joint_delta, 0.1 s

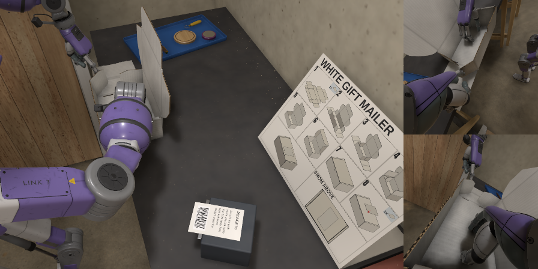R joints 81 -9 -88 75 66 -53 -8, 341 271 837, -7 0 -100, -1 100 0, 51, tips 15 13 124, 21 79 125, 4 79 124, -12 81 122. L joints 106 123 -106 114 92 -58 -38, 171 520 893, -39 18 -90, -82 39 43, 0, tips 27 -84 87, 27 -142 98, 5 -40 64, -10 -38 59. Torso joints 449. Base. Camera 437 -520 1615, 11 67 -74, 99 -16 0

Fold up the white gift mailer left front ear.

R486503495486503513482499t501502500i500500501m500502501r500500500 L508459505505493494509500t500500500i498502502m500500500r500501501 B500500500
